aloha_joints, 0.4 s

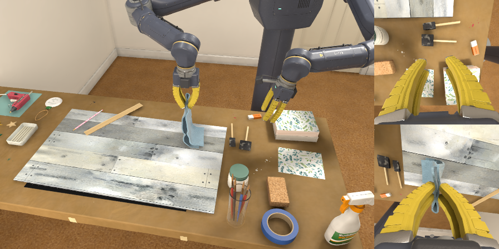R joints 31 79 -40 114 111 -105 78, 430 -523 931, 0 0 -100, -25 -97 0, 3. L joints 72 -2 -91 86 102 -88 10, 486 -209 889, -7 -25 -97, -97 24 0, 42. Camera 1334 -637 1607, -76 10 -65, 14 99 -1
[1.255, -0.029, -1.583, 1.504, 1.784, -1.540, 0.168, 0.38, 0.545, 1.375, -0.693, 1.981, 1.934, -1.825, 1.360, 0.03]

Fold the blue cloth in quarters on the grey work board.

[1.255, -0.029, -1.583, 1.505, 1.784, -1.540, 0.168, 0.37, 0.669, 1.339, -0.715, 2.030, 2.048, -1.982, 1.510, 0.01]
